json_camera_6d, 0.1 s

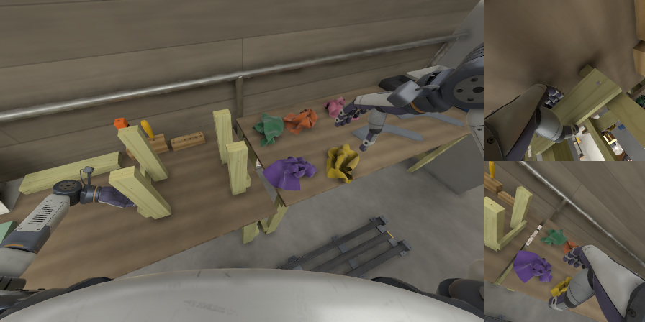R 289 -73 427, 0 62 79, -26 -76 59, 80, tips 16 -1 125, 21 94 125, 4 95 125, -13 95 122, -28 95 107. L -410 115 672, 97 -22 9, -5 -55 -84, 57, tips 22 -17 126, 23 -90 126, 3 -89 128, -12 -95 121, -27 -94 107. Base. Head 0 52. Camera 686, 0 -62 -79
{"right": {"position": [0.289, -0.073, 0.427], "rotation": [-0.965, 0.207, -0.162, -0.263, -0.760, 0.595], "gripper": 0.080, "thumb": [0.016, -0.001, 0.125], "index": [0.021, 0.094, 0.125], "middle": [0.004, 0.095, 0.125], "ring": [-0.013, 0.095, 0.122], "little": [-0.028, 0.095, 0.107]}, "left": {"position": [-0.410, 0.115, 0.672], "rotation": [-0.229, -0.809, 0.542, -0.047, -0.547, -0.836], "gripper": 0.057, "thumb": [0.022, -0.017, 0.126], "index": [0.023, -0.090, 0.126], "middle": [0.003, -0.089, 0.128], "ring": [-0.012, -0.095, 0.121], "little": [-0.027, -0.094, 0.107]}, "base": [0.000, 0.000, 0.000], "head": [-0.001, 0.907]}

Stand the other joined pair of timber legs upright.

{"right": {"position": [0.290, -0.073, 0.427], "rotation": [-0.965, 0.206, -0.163, -0.263, -0.760, 0.594], "gripper": 0.081, "thumb": [0.015, -0.002, 0.125], "index": [0.021, 0.094, 0.125], "middle": [0.004, 0.094, 0.126], "ring": [-0.013, 0.095, 0.122], "little": [-0.028, 0.096, 0.107]}, "left": {"position": [-0.409, 0.117, 0.673], "rotation": [-0.230, -0.810, 0.540, -0.055, -0.543, -0.838], "gripper": 0.042, "thumb": [0.022, -0.058, 0.112], "index": [0.023, -0.064, 0.123], "middle": [0.004, -0.066, 0.124], "ring": [-0.012, -0.094, 0.121], "little": [-0.027, -0.096, 0.107]}, "base": [0.000, 0.000, 0.000], "head": [-0.003, 0.907]}
